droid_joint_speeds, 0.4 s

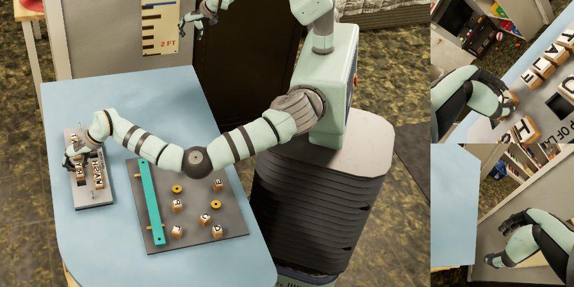R joints 93 70 -70 118 90 -91 101, 542 -172 163, 0 1 -100, 100 0 0, 47, tips 12 10 104, 17 70 105, 4 69 105. L joints 62 55 -34 63 63 -82 72, 683 437 40, 0 0 -100, -84 -54 0, 20, tips 13 -23 104, 18 -56 105, 3 -56 105. Torso joints 180. Base. Camera 41 1379 1308, 16 -67 -72, -95 -31 8

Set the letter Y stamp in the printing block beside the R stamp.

[0.00, 0.00, 0.00, 0.00, 0.00, 0.00, 0.00, 0.42, 0.000, 0.000, 0.000, 0.000, 0.000, 0.000, 0.000, 0.000, 0.000, -0.01, 0.00, 0.00, 0.00, -0.01, 0.02, 0.00, 0.93, 0.000, 0.000, 0.000, 0.000, 0.000, 0.000, 0.000, 0.000, 0.000, 0.000, 0.000, 0.000, 0.000]
